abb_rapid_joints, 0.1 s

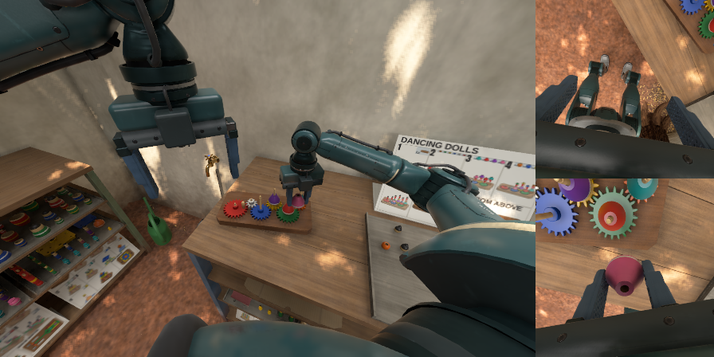R joints 59 54 -55 110 77 -105 61, 430 -267 157, -1 0 -100, -22 -97 0, 42. L joints 110 12 -75 96 -67 106 -89, 352 -14 377, 0 0 -100, 0 -100 0, 110. Torso joints 469. Base. Camera 109 -33 549, 72 -30 -62, -39 -92 0
T_ROB_R: MoveAbsJ [59.4,54.5,-54.9,109.8,76.9,-104.6,61.3], vmax, fine, tool0;
T_ROB_R: g_MoveTo 41.8;
T_ROB_L: MoveAbsJ [110.2,11.6,-74.7,96.3,-67.3,106.0,-89.3], vmax, fine, tool0;
T_ROB_L: g_MoveTo 110.0;
Set_torso [468.6];
Set_base [0.0,0.0,0.0];

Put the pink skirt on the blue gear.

T_ROB_R: MoveAbsJ [65.5,46.4,-60.0,101.7,75.5,-104.6,67.9], vmax, fine, tool0;
T_ROB_R: g_MoveTo 34.6;
T_ROB_L: MoveAbsJ [110.0,11.7,-74.8,96.6,-67.5,105.8,-89.3], vmax, fine, tool0;
Set_torso [470.5];
